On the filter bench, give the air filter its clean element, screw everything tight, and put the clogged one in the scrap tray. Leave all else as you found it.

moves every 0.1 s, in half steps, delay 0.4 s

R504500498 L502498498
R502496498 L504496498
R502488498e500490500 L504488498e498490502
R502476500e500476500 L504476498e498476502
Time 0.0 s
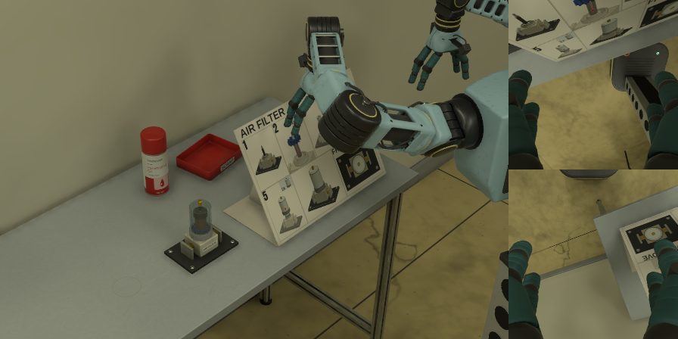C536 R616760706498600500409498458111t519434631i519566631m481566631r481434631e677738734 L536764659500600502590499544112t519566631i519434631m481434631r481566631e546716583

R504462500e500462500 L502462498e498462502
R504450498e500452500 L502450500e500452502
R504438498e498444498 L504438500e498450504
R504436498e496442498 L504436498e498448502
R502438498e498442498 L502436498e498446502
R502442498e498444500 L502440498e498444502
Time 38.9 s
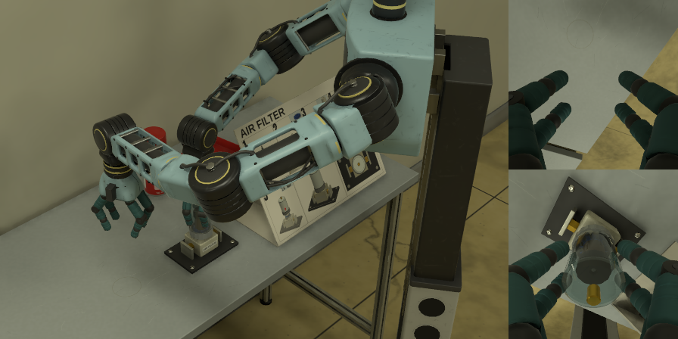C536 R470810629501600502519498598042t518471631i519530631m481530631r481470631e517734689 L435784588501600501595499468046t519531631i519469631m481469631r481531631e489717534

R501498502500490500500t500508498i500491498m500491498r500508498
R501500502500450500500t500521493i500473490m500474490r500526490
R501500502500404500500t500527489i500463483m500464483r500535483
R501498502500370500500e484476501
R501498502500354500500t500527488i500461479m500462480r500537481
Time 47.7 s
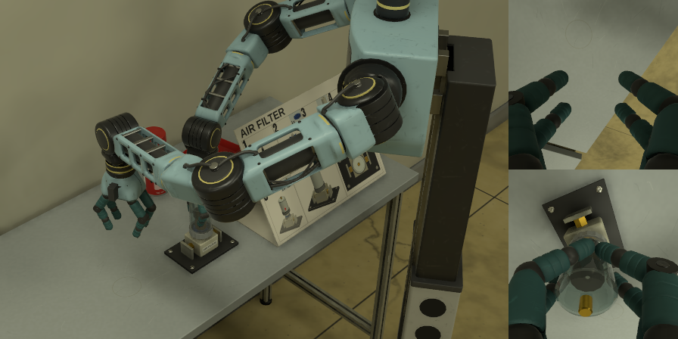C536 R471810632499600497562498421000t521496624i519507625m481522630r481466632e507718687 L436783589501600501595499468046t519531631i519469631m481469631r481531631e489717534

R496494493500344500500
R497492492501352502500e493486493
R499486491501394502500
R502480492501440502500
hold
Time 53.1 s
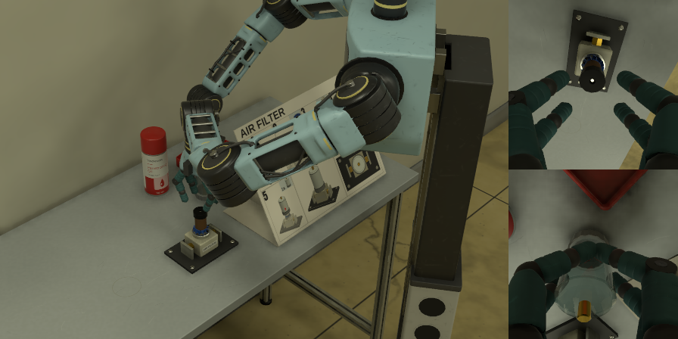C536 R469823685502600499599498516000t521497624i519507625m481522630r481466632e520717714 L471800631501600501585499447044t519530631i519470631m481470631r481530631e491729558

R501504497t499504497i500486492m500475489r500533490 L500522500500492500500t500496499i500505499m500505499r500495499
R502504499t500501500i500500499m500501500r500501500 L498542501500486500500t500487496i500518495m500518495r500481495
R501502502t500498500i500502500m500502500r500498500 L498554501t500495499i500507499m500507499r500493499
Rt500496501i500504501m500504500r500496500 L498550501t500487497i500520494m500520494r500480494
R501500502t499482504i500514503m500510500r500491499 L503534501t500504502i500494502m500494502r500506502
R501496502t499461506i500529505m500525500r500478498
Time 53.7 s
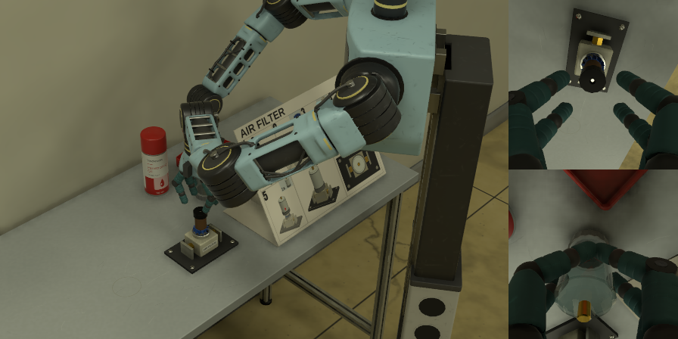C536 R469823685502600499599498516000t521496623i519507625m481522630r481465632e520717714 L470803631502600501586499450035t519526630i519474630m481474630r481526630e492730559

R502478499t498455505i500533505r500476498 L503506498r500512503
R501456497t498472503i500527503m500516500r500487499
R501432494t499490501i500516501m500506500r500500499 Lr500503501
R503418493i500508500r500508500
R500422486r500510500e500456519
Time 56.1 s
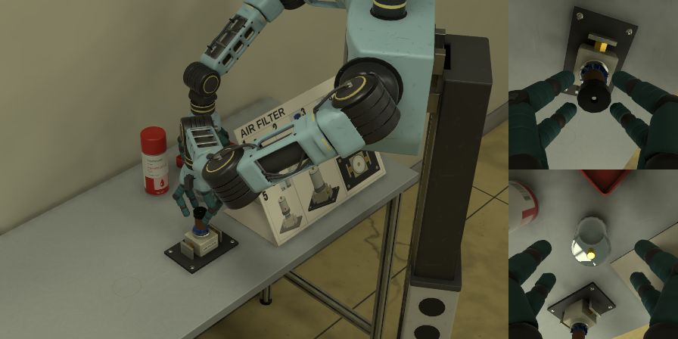C536 R468806683503600499599498516078t519453631i519547631m481548631r481452631e521707719 L470810632501600501588499453031t519523631i519476631m481476631r481524631e493732561

Lt500495500i500504500m500504500r500494499
Lt500495500i500504500m500504500r500494499
Lt500501500i500504501m500504501r500499500
L502500499500492500500t500501500i500504501m500504501
L500500500500452500500i500505500m500505500
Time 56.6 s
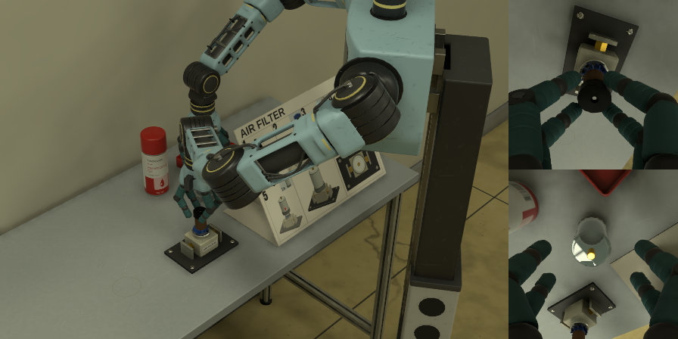C536 R468806683503600499599498516078t519453631i519547631m481548631r481452631e521707719 L470810632501600501588499453018t519516631i519482631m481482631r481516631e493732561

L502498499500406500500i500506500m500506500
L503498501500372500500i500506500m500501500
L504498500500358500500i500506500
L504498500500354500500i500507499m500499499e522528505
L503498501500352500500t500497499i500505498m500506498r500495499
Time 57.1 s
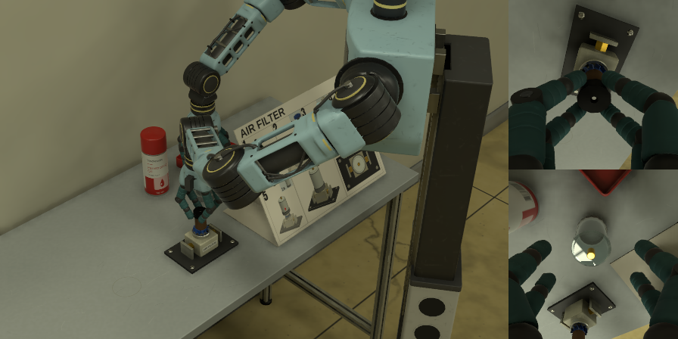C536 R468806683503600499599498516078t519453631i519547631m481548631r481452631e521707719 L470810632501600501594499466012t519515631i519487631m481487632r481515632e494733561

L504498502500352500500t500494498i500510495m500511496r500490496
L504498502499350503500t500491497i500514493m500516494r500486494
L504498502499350503500t500492497i500515493r500486494
L503498501501350502500i500515493m500514494r500486494e528528511
L501498502500352500500i500514493m500514494
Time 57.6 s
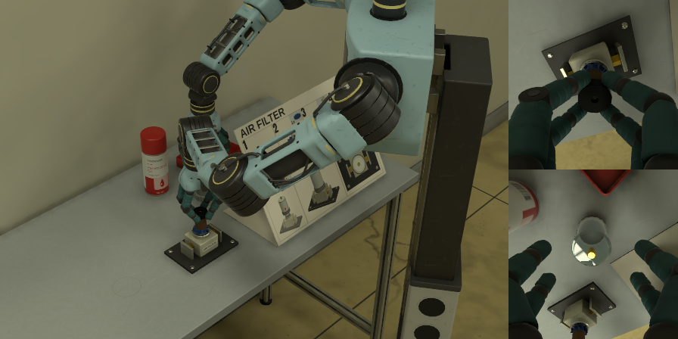C536 R468806683503600499599498516078t519453631i519547631m481548631r481452631e521707719 L469810631501600502579499561008t519515631i519490632m481488631r481514632e498738561

L501496502500352500500r500487495
L501496502500352500500
L501498502501350502500e516514511
L499498503499350503500e506504506
L499498503498350501500e499498506
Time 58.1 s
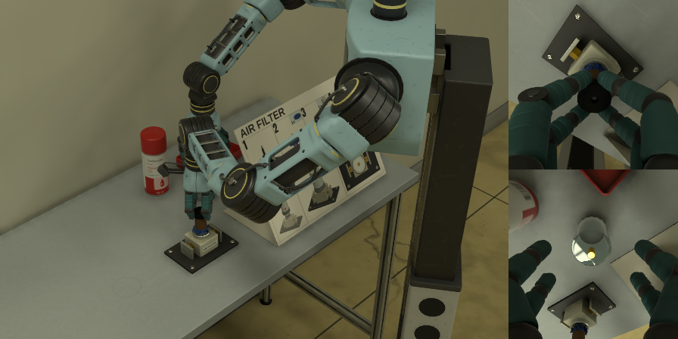C536 R468806683503600499599498516078t519453631i519547631m481548631r481452631e521707719 L470810630499600501486499599004t519511630i519491631m481490631r481512631e503743562

L499498503500352500500e499498506
L498498501500352500500e498498504
L498498501500352500500e499500503
L498498501500350500500e499500503
L498496501500350500500e498498501
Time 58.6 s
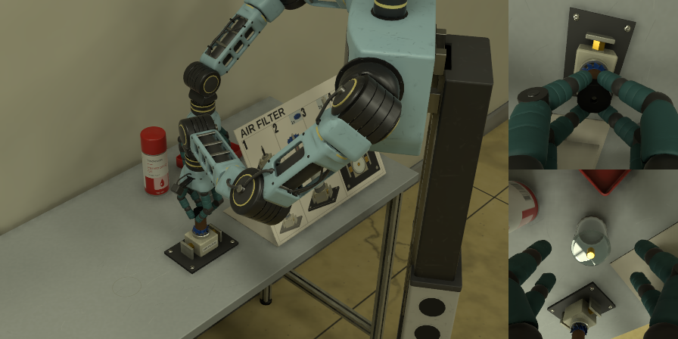C536 R468806683502600499599498516078t519453631i519547631m481548631r481452631e521707719 L471810630499600499406499535004t519511630i519491631m481490631r481512631e505745563

L500496500500350500500e497496502
L499496498500352500500
L499496498500360500500e510506508
L499496498498398501500
hold
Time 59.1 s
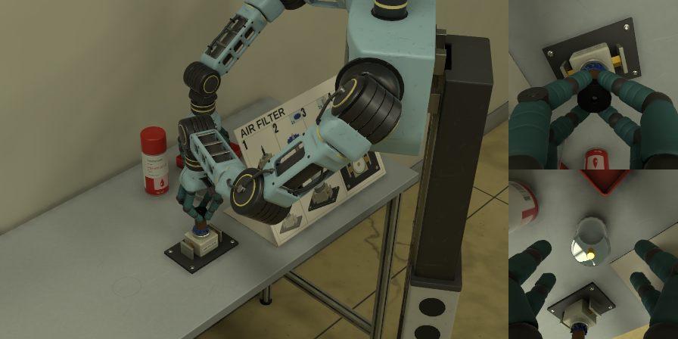C536 R468806683502600499599498516078t519453631i519547631m481548631r481452631e521707719 L472810631501600498423500436004t519511630i519491631m481490631r481512631e506745563

L499498498501478502500
hold
hold
L499496498500500500500
hold
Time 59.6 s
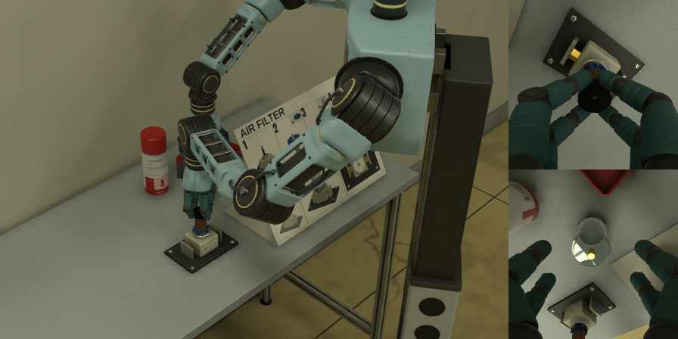C536 R468806683502600499599498516078t519453631i519547631m481548631r481452631e521707719 L471810631502600499488499401004t519512630i519491631m481491631r481512631e507746564

hold
Lt500497499i500507497m500507497r500493497
Lt500499500i500499500m500499500r500499500
Lt500502500i500498500m500498500r500502500
L499496498500510500500t500504500i500496500m500496500r500504500
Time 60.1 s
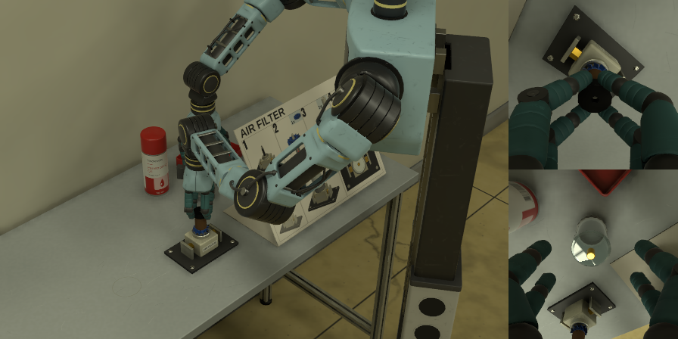C536 R468806683503600499599498516078t519453631i519547631m481548631r481452631e521707719 L471810632501600499490499400004t519512630i519491631m481491631r481512631e507746564

L499498498500550500500t499510500i500488500m500489500r500509500
L501498497500598500500t499512500i500486499m500487499r500510499
L501500497500632500500t499512501i500487499m500490500r500507500
L502500496500648500500t500503500i500495499m500496500r500503500
L502498496500652500500t500498500i500501500r500499500
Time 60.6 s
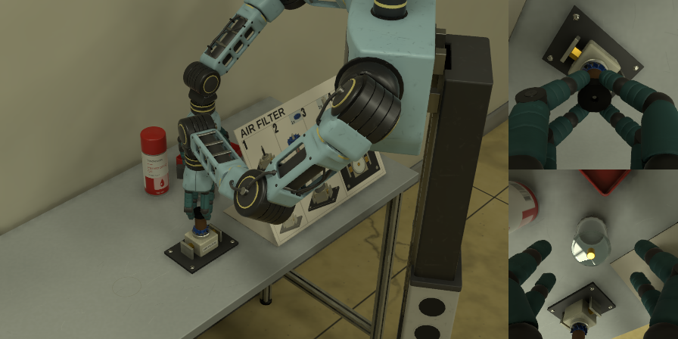C536 R468806683502600499599498516078t519453631i519547631m481548631r481452631e521707719 L471810631502600499487499401010t520515630i519488632m481488631r481515631e507746564

L502498496500654500500t500496500m500501500r500499500
L503498498502654499500
L503498498501654497500i500501500
L502498499500654500500
L501498497500654500500
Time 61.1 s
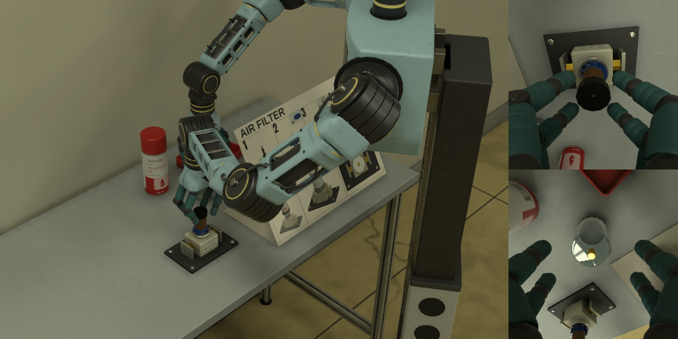C536 R468806683503600499599498516078t519453631i519547631m481548631r481452631e521707719 L471810630500600498412499452031t519524631i519477631m481477631r481522631e501741562

L502498499500654500500
L503498498500652500500
L503498498500652500500
L502498496500652500500e486480500
L501498497500654500500
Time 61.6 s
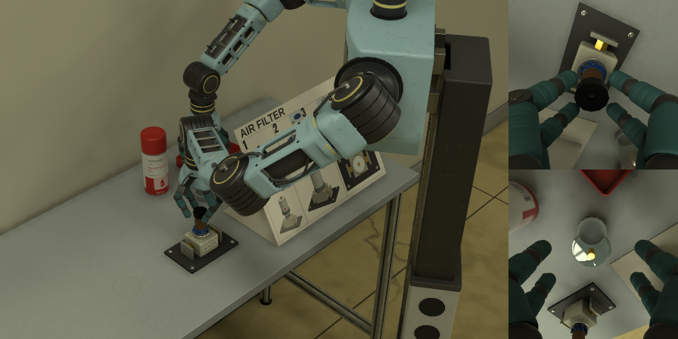C536 R468806683503600499599498516078t519453631i519547631m481548631r481452631e521707719 L470810630498600499418499557028t519522631i519478631m481478631r481522631e495735561

L501498497500654500500
L501498497500654500500
L501498497500654500500
L501498497499654498500
L502498499499654498500
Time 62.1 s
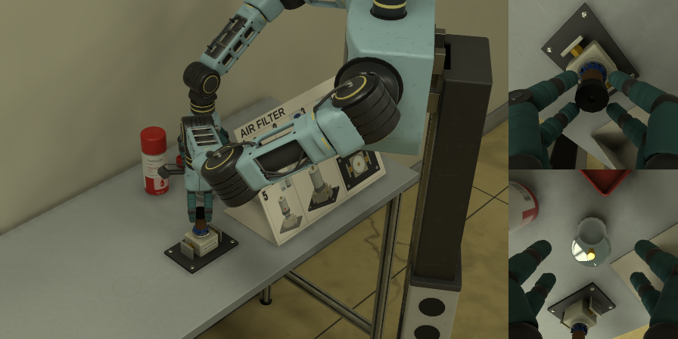C536 R468806683503600499599498516078t519453631i519547631m481548631r481452631e521707719 L469810631498600501513499599028t519522631i519478631m481478631r481522631e492730561

L502498499501654497500
L503498498502654499500
L501498497502654499500
L502498496500654500500
L502498499500652500500
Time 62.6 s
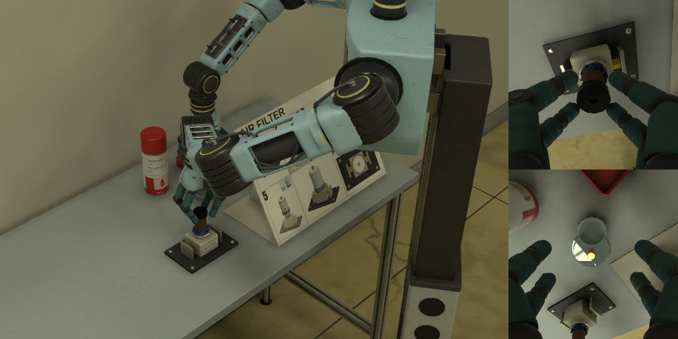C536 R468806683503600499599498516078t519453631i519547631m481548631r481452631e521707719 L469810631500600501594500534028t519522631i519478631m481478631r481522631e489725562

L503498498500644500500
L502498499500604500500
L502498496500558500500
hold
hold
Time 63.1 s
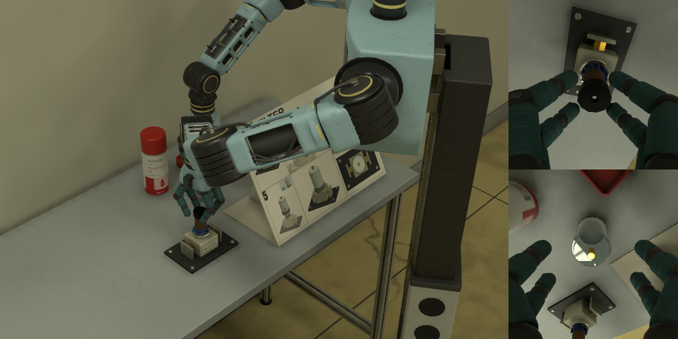C536 R468806683503600499599498516078t519453631i519547631m481548631r481452631e521707719 L470810632501600501573499432028t519522631i519478631m481478631r481522631e487721563

L502500499500502500500
hold
hold
hold
L502498496t500495500i500505500m500505500r500495500
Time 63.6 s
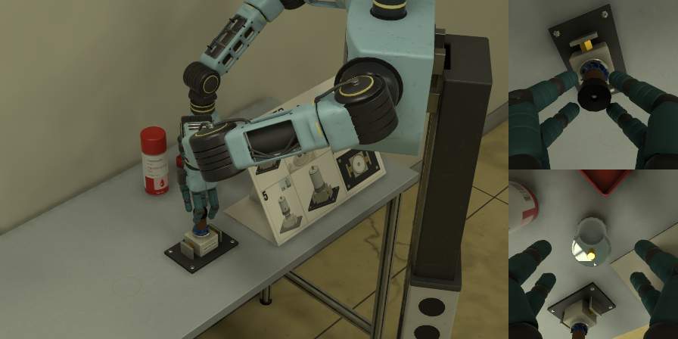C536 R468806683503600499599498516078t519453631i519547631m481548631r481452631e521707719 L471810632502600500544499410028t519522631i519478631m481478631r481522631e487720563

hold
Li500505500r500495500
Lt500495500i500505500m500505500r500495500
L501500497500498500500t500495500i500505500m500504500r500495500
Li500505500m500504500r500495500
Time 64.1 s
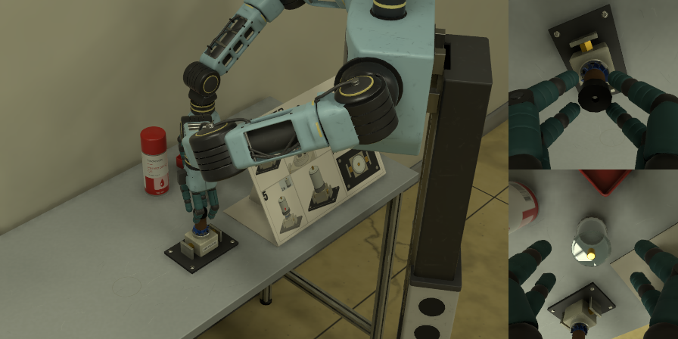C536 R468806683503600499599498516078t519453631i519547631m481548631r481452631e521707719 L471810632502600500544499410022t519519631i519481631m481481631r481519631e487720563

Lt500501500i500505500m500505500r500495500
L502500499t500501500i500499500r500494500
Li500499500m500505500r500494500
L503500498500492500500m500501500r500493499
L503500498500450500500m500499500r500492499
